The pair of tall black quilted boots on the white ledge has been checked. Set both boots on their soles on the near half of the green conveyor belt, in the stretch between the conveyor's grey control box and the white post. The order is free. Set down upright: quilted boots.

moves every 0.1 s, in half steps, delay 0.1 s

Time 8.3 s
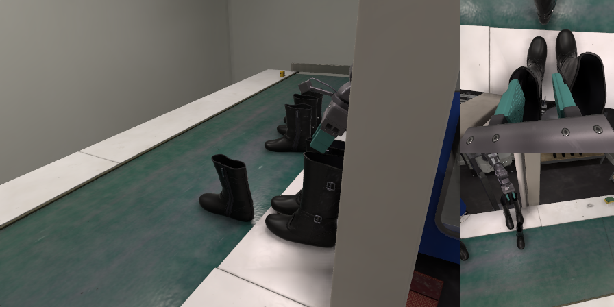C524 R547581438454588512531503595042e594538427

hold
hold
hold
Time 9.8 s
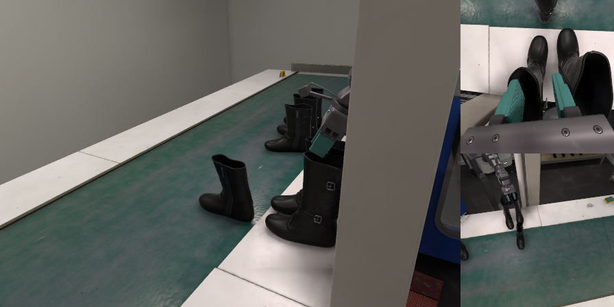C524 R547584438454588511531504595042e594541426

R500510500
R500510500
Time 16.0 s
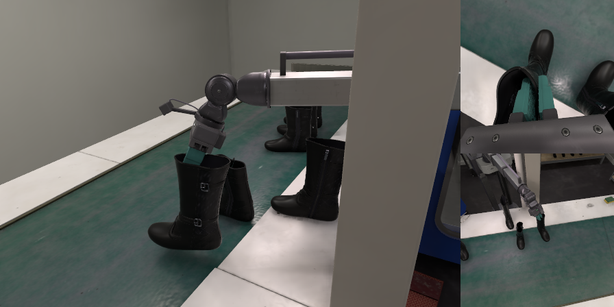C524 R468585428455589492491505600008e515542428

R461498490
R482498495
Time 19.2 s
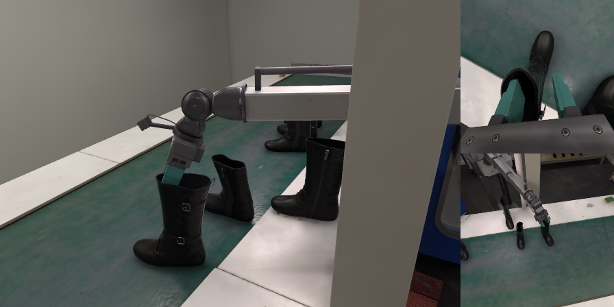C524 R458591425457590491491505599042e504549426

R500438500e507452502
R500442500e504454502
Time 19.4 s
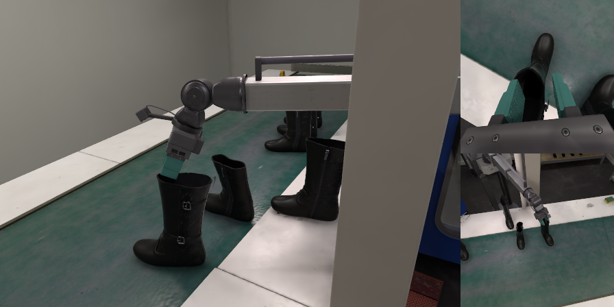C524 R458584425456589491490505599042e505541427

R500452500e497454500
R500468500e494464500
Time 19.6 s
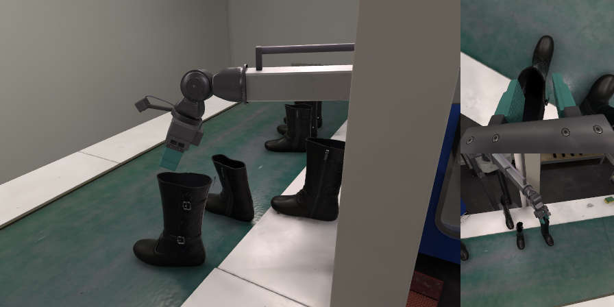C524 R458581425456589491490505599042e505538427

hold
hold
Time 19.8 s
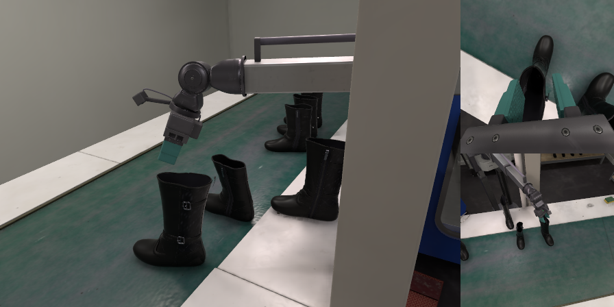C524 R458577425457590491491505599042e504534426

hold
R522500509501504501500
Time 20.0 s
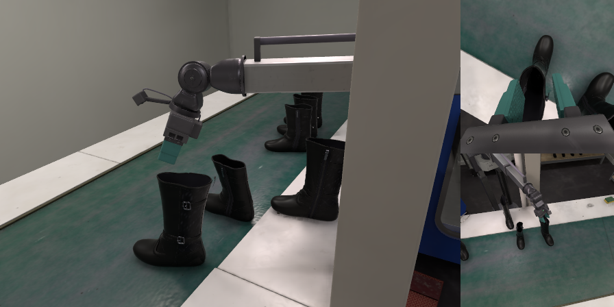C524 R458578425457590491491505599042e504534426

R547498519501508501500
R578496529501512504500
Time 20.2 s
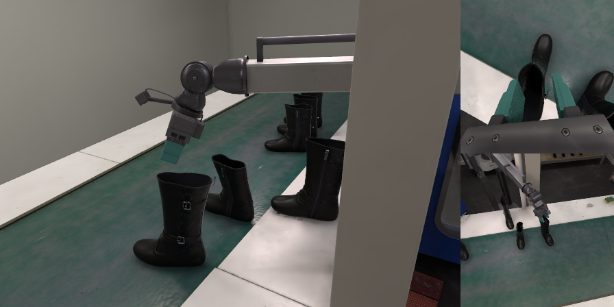C524 R463578427456590493493504600042e509534427

R593496533501514504500
R603498535503516503500
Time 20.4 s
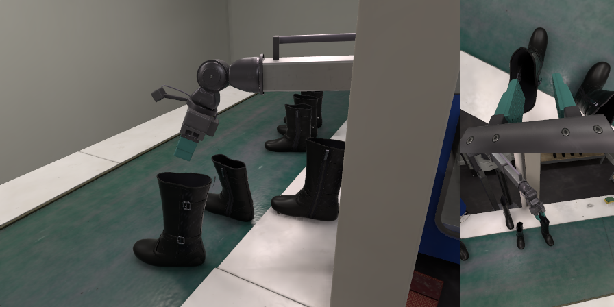C524 R469577430454589495497504600042e513534428

R605498537503516503500
R603498538503516503500
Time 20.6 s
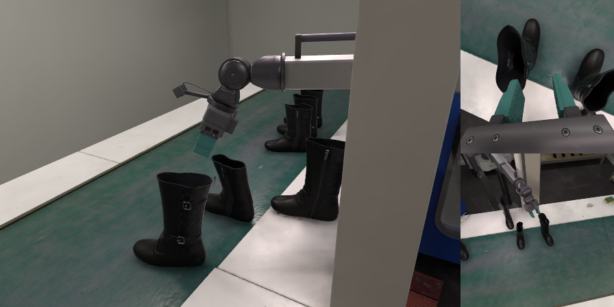C524 R483577434453588499504503600042e530534430

R605498537503518503500
R606498535504518502500
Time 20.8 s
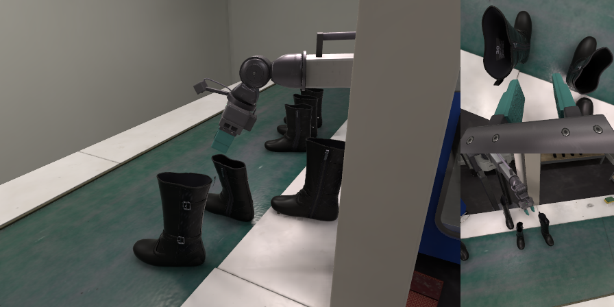C524 R494577438452588503510502599042e541534432

R606498535504518502500
R603496535503518503500
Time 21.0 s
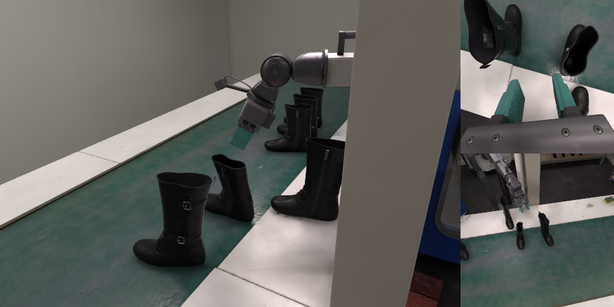C524 R502576441451587506515501599042e547534432

R606496535503518503500
R605496534504518502500
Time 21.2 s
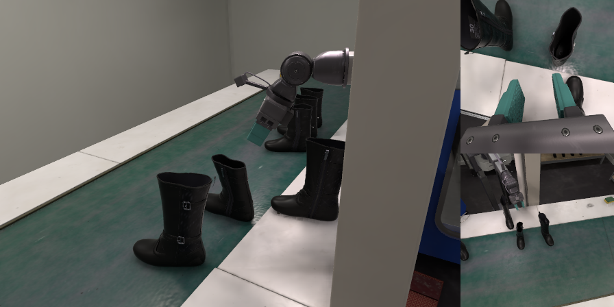C524 R515576445450586511522501597042e564534434

R605498534504518502500
R606498535504518502500
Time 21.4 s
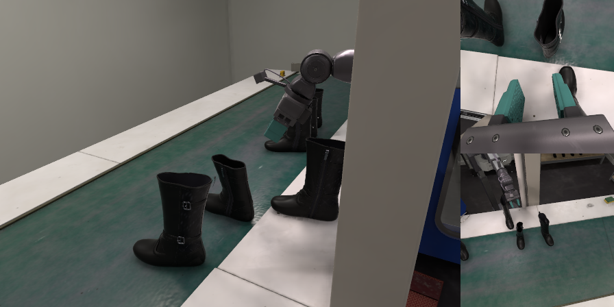C524 R524576448451586514527500596042e569534434

R605498534504518502500
R605496534504518502500
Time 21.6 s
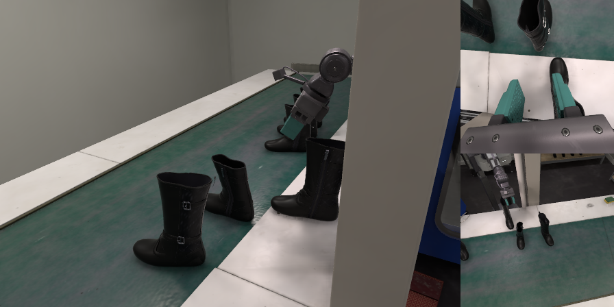C524 R537575452451585520535499594042e585534435

R602496534504516502500
R594496531504516502500
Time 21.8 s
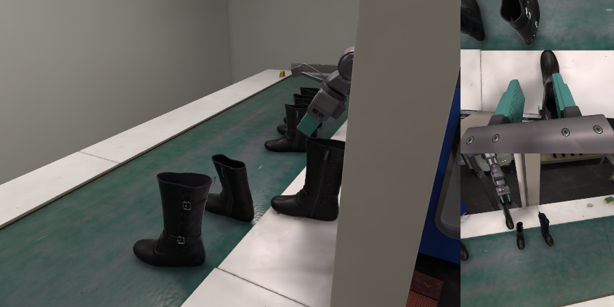C524 R545575455451584522539498592042e590534435

R580498524503514500500
R557498518503510500500
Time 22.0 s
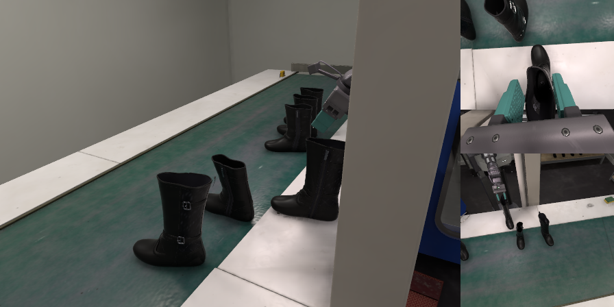C524 R557575458452583527545497589042e603534436

R538500514501506499500
R518500508501504499500
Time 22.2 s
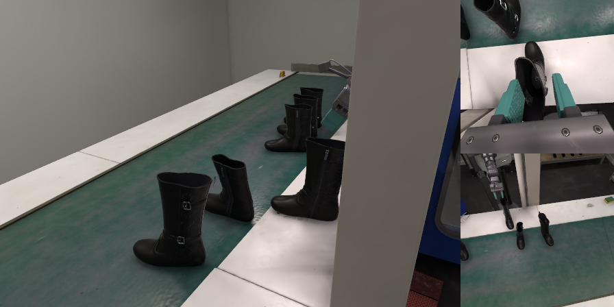C524 R560575459452583528546497588042e606534436

hold
hold
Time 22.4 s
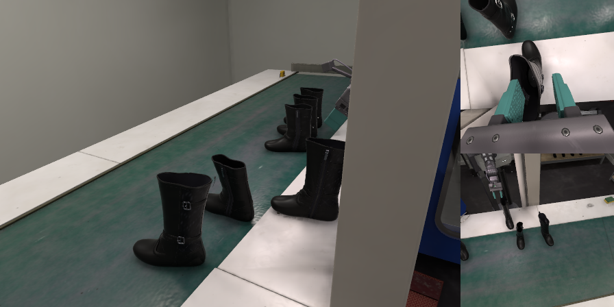C524 R562575460453583529548496588042e608534436

hold
hold
hold
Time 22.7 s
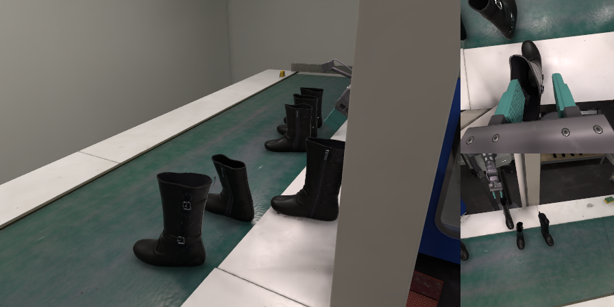C524 R562575460453583529548496588042e608534436

R500500500
R500508500e501508501
R500524500e501526501
R500544500e499540501
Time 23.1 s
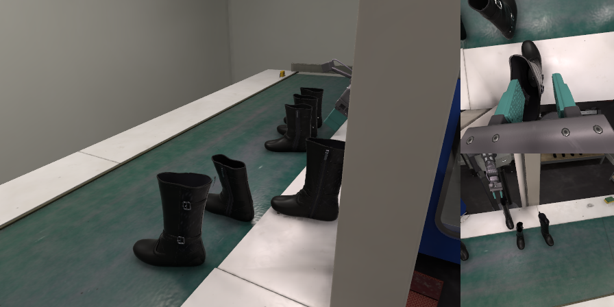C524 R562575460453583529548496588042e608534436

R500556500e497548503
R500562500e496548504
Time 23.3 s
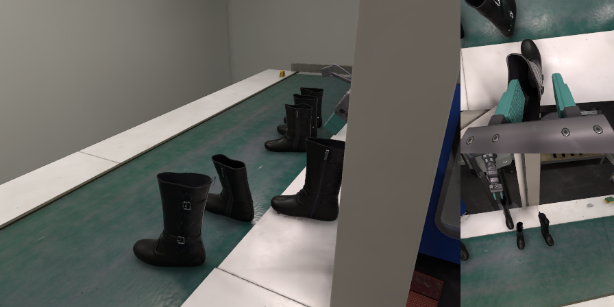C524 R562580460453584529548496588042e607541436

R500558500e497546503
R500554500e500546500
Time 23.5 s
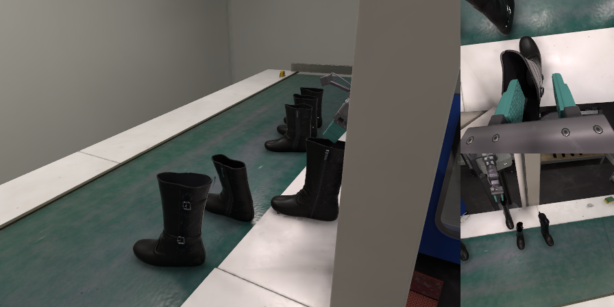C524 R562585460454584529547496588042e607544436

R500542500e506546497
R500524500e506528497
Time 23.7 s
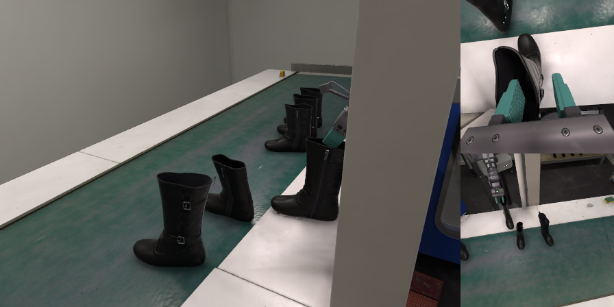C524 R562591460454584529548496588042e607551436

hold
hold
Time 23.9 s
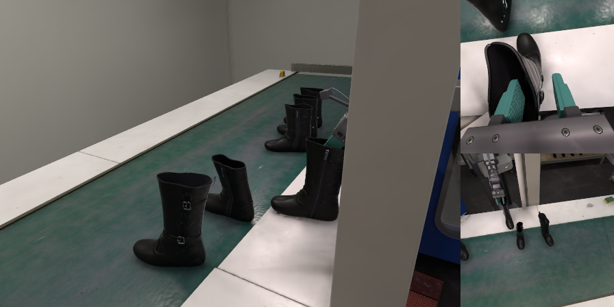C524 R562593460453583529548496588042e608552436

hold
hold
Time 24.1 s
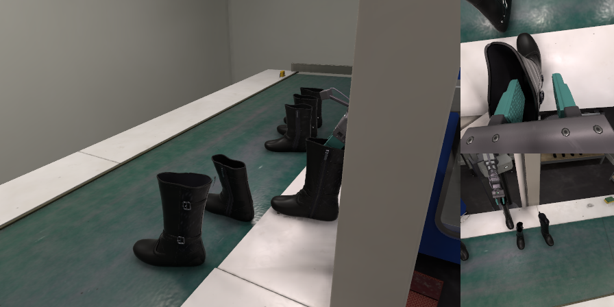C524 R562592460453583529548496588042e608552436

R500500500500500500460
R500500500500500500460
R500500500500500500460
hold
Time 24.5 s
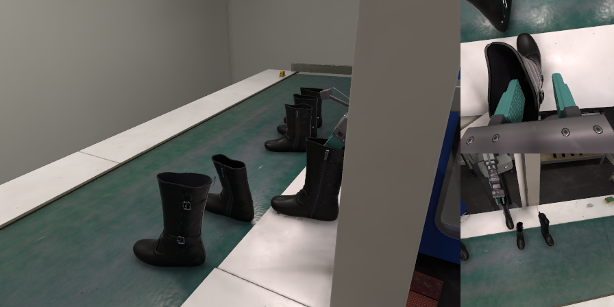C524 R562592460453583529548496588039e608552436

R500500500500500500461
hold
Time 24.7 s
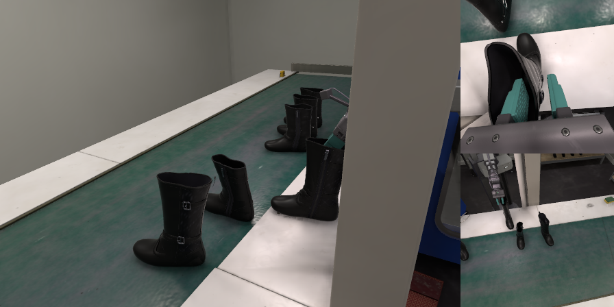C524 R562592460453583529548496588025e608552436

hold
hold
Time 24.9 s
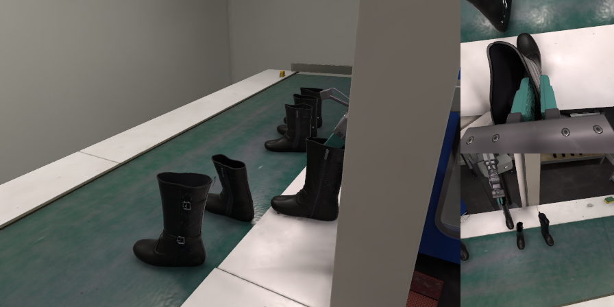C524 R562592460453583529548496588009e608552436

hold
hold
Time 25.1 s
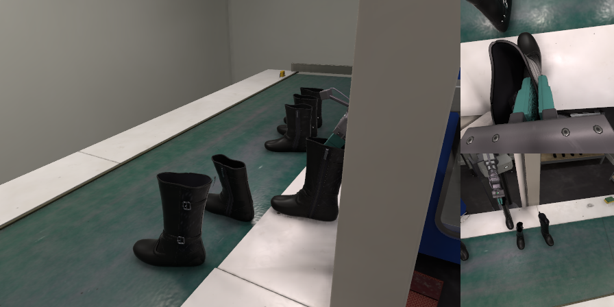C524 R562592460453583529547496588008e608552436

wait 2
R500496500
R500484500e500484500
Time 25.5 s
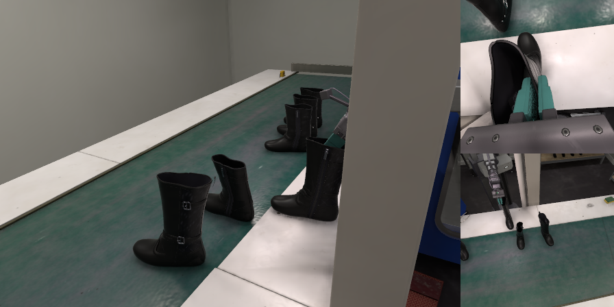C524 R562592460453583529547496588008e608552436

R500468500e500470500
R500458500e503462500
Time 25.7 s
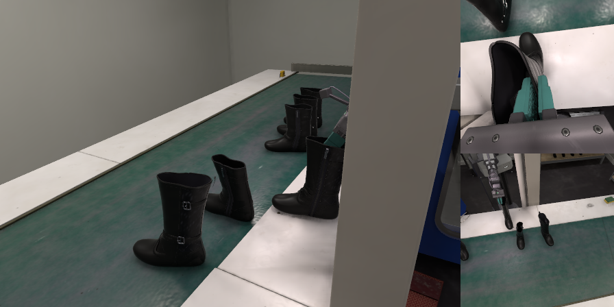C524 R562590460454584529547495588007e607549436

R501460499e507466499
hold
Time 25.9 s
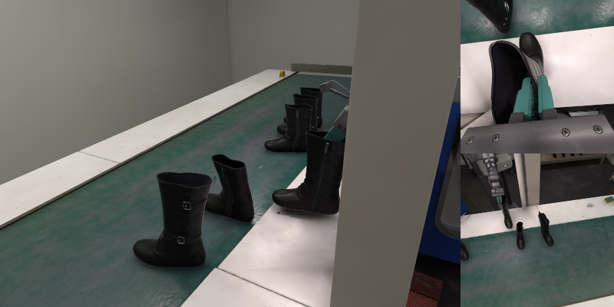C524 R562586460454584529547496588007e607545436

R501492499500500503500
hold
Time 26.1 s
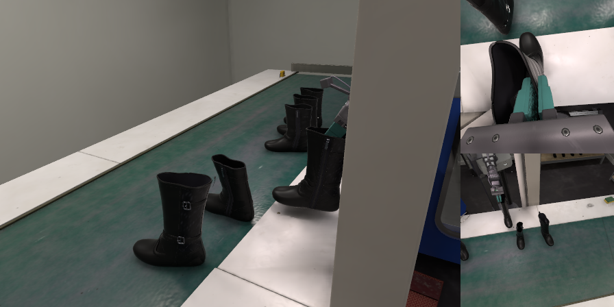C524 R562585460454584529547496588007e608544436

hold
R500498500500500503500
hold
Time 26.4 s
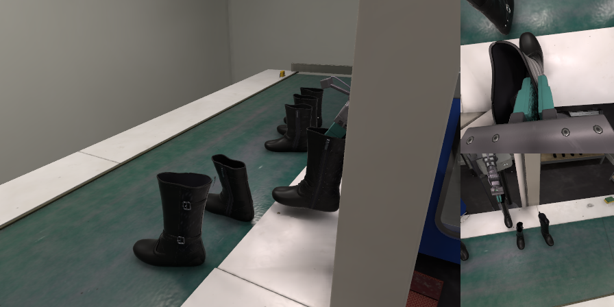C524 R562585460453584529547496588007e608544436

R496496490501496504500
R490496468503490503500
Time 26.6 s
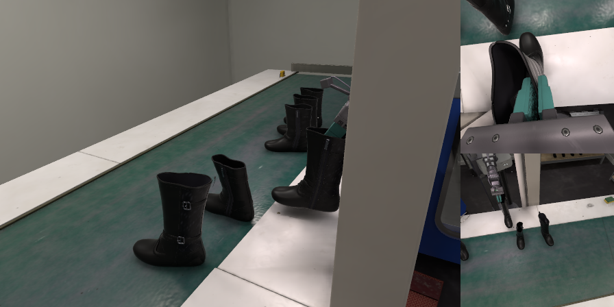C524 R562585460453583529547496588007e608544436

R475498444500482503500
R459498423500474503500
